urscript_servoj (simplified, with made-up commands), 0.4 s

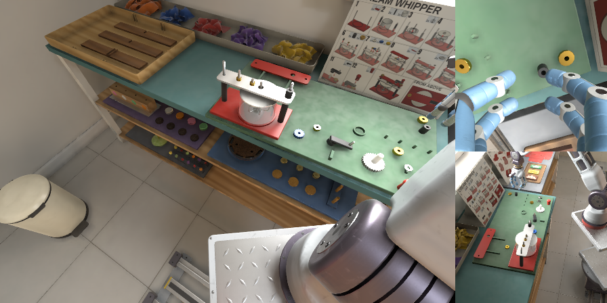R joints 52 35 97 0 48 3, 655 -459 109, 0 0 -100, 56 -83 0, 33, tips 18 -25 147, 18 25 147, -18 24 146, -18 -24 146. Torso joints 355. Head -5 56. Camera 301 184 534, 55 -5 -83, -9 -100 0
servoj([0.9142, 0.6038, 1.6990, 0.0037, 0.8420, 0.0586])
rq_move(188)
set_thumb([0.018, -0.025, 0.147])
set_index([0.018, 0.025, 0.147])
set_middle([-0.018, 0.024, 0.146])
set_ring([-0.018, -0.024, 0.146])
set_torso([0.355])
set_head([-0.0856, 0.9856])

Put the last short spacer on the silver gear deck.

servoj([0.9476, 0.6930, 1.6509, -0.0034, 0.7941, 0.0550])
set_index([0.018, 0.024, 0.147])
